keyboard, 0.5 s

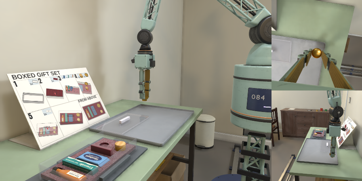R 53 235 1218, -1 100 0, 48 1 88, 47. Base. Camera 328, 0 17 99, 100 1 0

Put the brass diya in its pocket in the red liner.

> a33 r22 s110 x12
